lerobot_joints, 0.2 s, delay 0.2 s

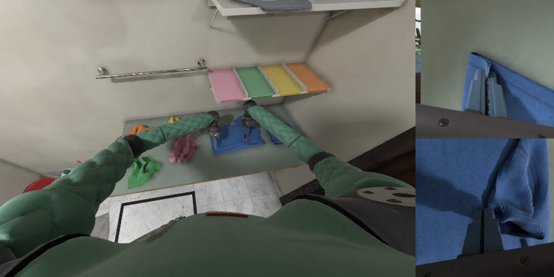R joints 28 39 -38 84 54 -106 -66, 704 -391 787, -34 -1 -94, -94 -2 34, 2. L joints 52 9 -84 71 88 -95 -27, 620 -142 785, -61 -1 -79, 79 1 -61, 2. Torso joints 854. Base. Head -9 54. Camera 137 -16 1602, 57 -8 -82, -15 -99 0
{"right_j1.pos": 28.1, "right_j2.pos": 39.0, "right_j3.pos": -37.6, "right_j4.pos": 84.3, "right_j5.pos": 53.9, "right_j6.pos": -106.0, "right_j7.pos": -65.9, "right_grip.pos": 2, "left_j1.pos": 52.3, "left_j2.pos": 8.7, "left_j3.pos": -83.6, "left_j4.pos": 71.4, "left_j5.pos": 88.1, "left_j6.pos": -95.2, "left_j7.pos": -26.8, "left_grip.pos": 2, "t1.pos": 853.6, "forward.pos": 0.0, "left.pos": 0.0, "turn_left.pos": 0.0, "pan.pos": -8.6, "tilt.pos": 54.4}

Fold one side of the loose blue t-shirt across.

{"right_j1.pos": 28.1, "right_j2.pos": 38.9, "right_j3.pos": -37.6, "right_j4.pos": 84.3, "right_j5.pos": 54.0, "right_j6.pos": -106.1, "right_j7.pos": -65.9, "right_grip.pos": 18, "left_j1.pos": 52.4, "left_j2.pos": 8.7, "left_j3.pos": -83.6, "left_j4.pos": 71.4, "left_j5.pos": 88.1, "left_j6.pos": -95.3, "left_j7.pos": -26.7, "left_grip.pos": 17, "t1.pos": 853.6, "forward.pos": 0.0, "left.pos": 0.0, "turn_left.pos": 0.0, "pan.pos": -8.7, "tilt.pos": 54.3}
